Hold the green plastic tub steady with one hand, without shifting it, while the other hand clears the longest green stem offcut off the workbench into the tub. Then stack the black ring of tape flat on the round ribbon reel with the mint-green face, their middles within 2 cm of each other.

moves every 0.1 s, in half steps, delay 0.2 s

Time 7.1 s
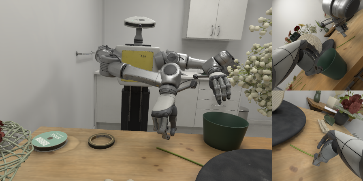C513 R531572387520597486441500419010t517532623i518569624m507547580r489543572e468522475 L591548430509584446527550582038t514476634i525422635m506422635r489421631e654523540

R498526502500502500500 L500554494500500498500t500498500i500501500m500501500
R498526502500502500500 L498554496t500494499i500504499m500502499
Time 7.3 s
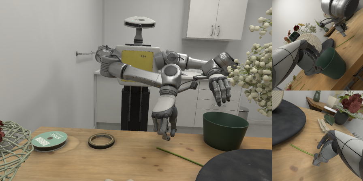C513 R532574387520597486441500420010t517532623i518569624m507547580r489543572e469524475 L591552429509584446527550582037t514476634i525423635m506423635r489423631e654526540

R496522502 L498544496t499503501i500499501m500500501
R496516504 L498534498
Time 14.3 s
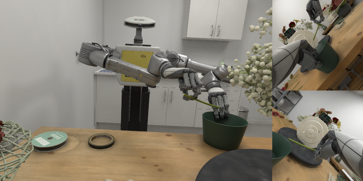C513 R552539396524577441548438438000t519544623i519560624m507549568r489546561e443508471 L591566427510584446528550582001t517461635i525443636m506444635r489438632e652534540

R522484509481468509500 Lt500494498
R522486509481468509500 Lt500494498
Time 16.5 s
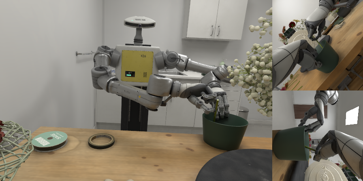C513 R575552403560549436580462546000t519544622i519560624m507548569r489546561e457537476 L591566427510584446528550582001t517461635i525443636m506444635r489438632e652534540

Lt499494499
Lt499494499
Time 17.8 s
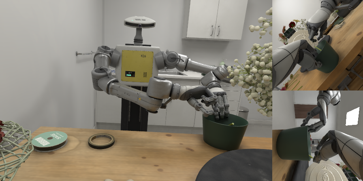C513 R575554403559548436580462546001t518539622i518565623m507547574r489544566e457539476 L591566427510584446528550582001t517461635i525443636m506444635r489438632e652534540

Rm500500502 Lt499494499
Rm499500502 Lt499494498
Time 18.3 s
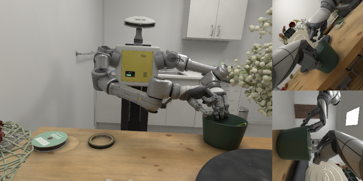C513 R575554403559548436580462546004t517536622i518566624m506547579r489543571e457539476 L591566427510584446528550582001t517461635i525443636m506444635r489438632e652534540

R483482517504498502500t499494500i499505500 Lt500498500i500501500r500501500
R468466530510496507500t499492500i499507500 Lt500501500i500499500r500499500
R446454541516498509500i499506500 Lm500499500
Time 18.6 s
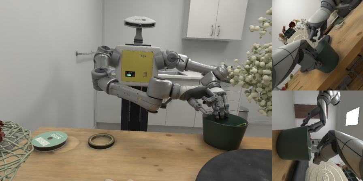C513 R575553404559548436580462546005t517536622i518566624m507547580r489543571e457539476 L591566427510584446528550582001t517461635i525443636m506444635r489438632e652534540

R426452542517504513500 Lt500501500i500499500m500498500r500499500
R414470527517514515500 Lt500501500i500499500m500498500r500499500
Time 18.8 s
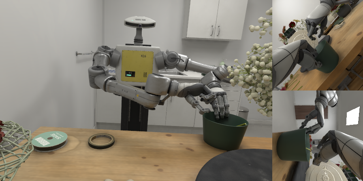C513 R570549408559553439581463545013t516530622i518572624m507547580r489544571e447530473 L591566427509584446528550582003t516462635i525442636m506444635r489437632e652534540

R411492507517522517500 Lt499503500i500497500m500496500r500497500
R412508493515528517500 Lt499506499i500491499m500492500r500494500
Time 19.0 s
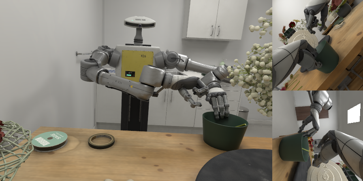C513 R564546411556557440583463542016t516528622i517573624m507547580r489544571e441525472 L591566427509584446528550582004t516462635i525442636m506443635r489437632e652534540

R417514488511530517500 Lt499508499i500488499m500489500r500492499
R419516486511532517500 Lt499509499i500488499m500488500r500490499
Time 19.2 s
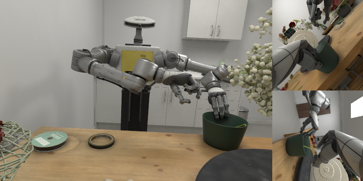C513 R554545412547564440588466533016t516528622i517574624m507547580r489544571e432514472 L591566427510584446528550582006t516463635i525441636m506441635r489436632e653534540

R419514484511532517500 L498494504t498510500i500489500m500488500r500490499
R419514484511532517500 L500482506t499508500i500491500m500491500r500491500
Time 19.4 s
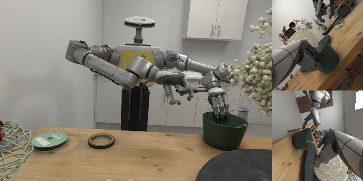C513 R545547410537569438593470521016t516528622i517574624m507547580r489544571e427505473 L591566427509584446528550582016t516467634i525434635m506435635r489431632e653534540

R417516484511532519500 L500468508t499504500r500496500
R417516482511532519500 L499450510
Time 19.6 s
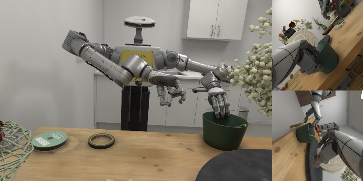C513 R534550408522574437597476506016t516528622i517574624m507547580r489544571e425489476 L591565427509584446528550582033t514475634i525426635m506426635r489423631e653533540

R417516482511532519500 L499438512
R415520481511532517500 L501436518
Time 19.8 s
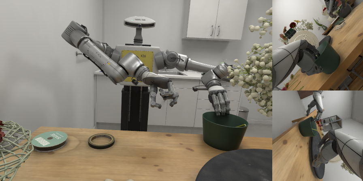C513 R525552406510578438598482493016t516528622i517574624m507547580r489543571e426480479 L591562428509584446528550582039t514477634i525422635m506423635r489421631e653530541

R413524481509530517500 L503436526
R413530481507526514500 L506442540
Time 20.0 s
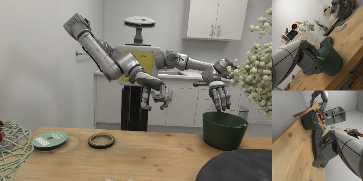C513 R518554404501580440598487484016t516528622i517574624m507547580r489543571e428475480 L592557429510584446528550582039t514477634i525422635m506422635r489421631e654527541

R415536481507522512500 L509448551
R421542484506514508500 L507456550
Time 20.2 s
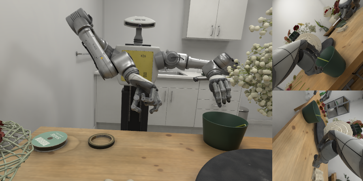C513 R508557402490582444596493473016t516528622i517574624m507547580r489543571e430470482 L592550431510584446528550582039t514477634i525421635m506422635r489421631e655521543

R427546486502508506500 L508464544
R435546488 L506474534
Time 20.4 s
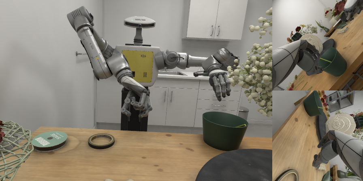C513 R498561400482583447594497465016t516528622i517574624m507547580r489544571e430468483 L593544437510583446528550582039t514477634i525421635m506422635r489421631e656513548

R447538489 L503482526
R462528494 L501490516
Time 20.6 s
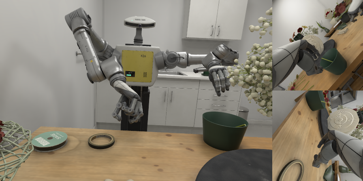C513 R488567398479583448592500462016t516528622i517574624m507547580r489543571e424473481 L594540442510583446528550582039t514477634i525421635m506422635r489421631e656502554

R472518497
R486510499
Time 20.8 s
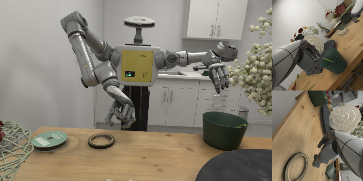C513 R484570397478583448592500461016t516528622i517574624m507547580r489544571e422475481 L594539444510583446528550582039t514477634i525421635m506422635r489421631e656500556

hold
hold
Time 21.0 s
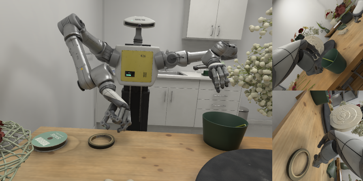C513 R481572396478583448592500461016t516528622i517574624m507547580r489543571e419478481 L595538444510584446528550582039t514477634i525421635m506422635r489421631e656498556

L498498504
hold
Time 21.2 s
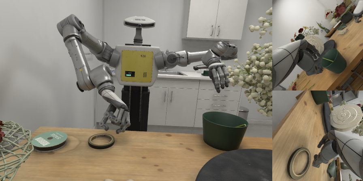C513 R481573396478583448592500462016t516528622i517574624m507547580r489544571e419479481 L595538444510584446528550582039t514477634i525421635m506422635r489421631e656498556

hold
hold
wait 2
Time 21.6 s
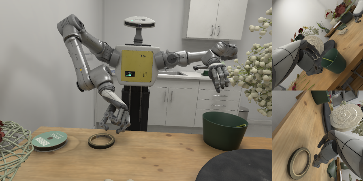C513 R481573396478583448592500462016t516528622i517574624m507547580r489544571e419478481 L595538444510584446528550582039t514477634i525421635m506422635r489421631e656498556

R498508502t500502499i500498499
R498518502t501505499i501495499m500500498r500500498e508518492
R498530500t500502500i500498500m499500500r500500501 L498498504
R500536500t500500501i500500501m500500501r500500501
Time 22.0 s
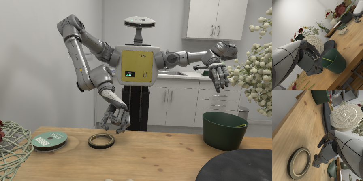C513 R481574396478583448592500462016t516528622i517573624m507547580r489544571e419479481 L595538444510584446528550582039t514477634i525421635m506422635r489421631e656498556

R500536500
R498530500i500501500
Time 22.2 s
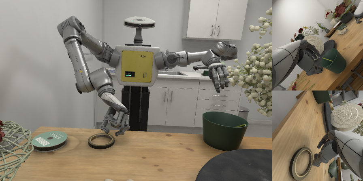C513 R481578395478583448592500461012t516531622i518571623m507547579r489543571e420483479 L595538444510584446528550582039t514477634i525421635m506422635r489421631e656498556

R498522500t500499500
R500514502
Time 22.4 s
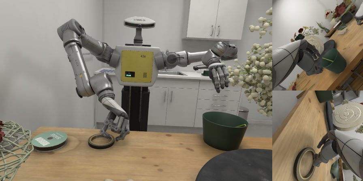C513 R481582395478583449592500461013t516530623i518572624m507547580r489544572e419486478 L595538444510584446528550582039t514477634i525421635m506422635r489421631e656498556

R500506502
L500498504
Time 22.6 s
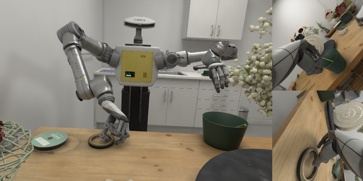C513 R481584395478583448592500461014t516530623i518572624m507547580r489544572e419487478 L595538444510584446528550582039t514477634i525421635m506422635r489421631e656498556

hold
hold
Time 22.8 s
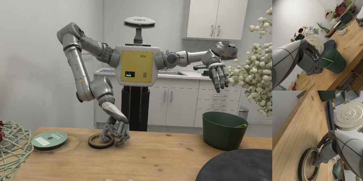C513 R481585395478583448592500461014t516529622i518572624m507547580r489544572e419488478 L595538444510584446528550582039t514477634i525421635m506422635r489421631e656498556

Rt500502500i500498500
Rt501505500i500495500
hold
Rt501505500i501495500
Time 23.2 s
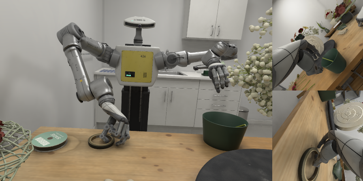C513 R481585395478583448592500462013t516530622i518571624m507547580r489544572e419488478 L595538444510584446528550582039t514477634i525421635m506422635r489421631e656498556

Rt501505500i501495500
Rt501505500i501495500
